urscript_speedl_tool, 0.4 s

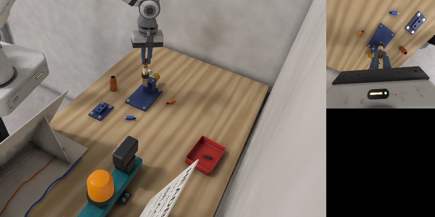R -11 658 926, 0 100 0, -98 0 -19, 10. Base. Camera 852, 6 70 71, 100 -8 0

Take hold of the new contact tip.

speedl(in_tool([0.000, 0.002, 0.001, 0.01, 0.00, 2.25]), a=5)
rq_move(254)
set_base([0.000, 0.000, 0.000])
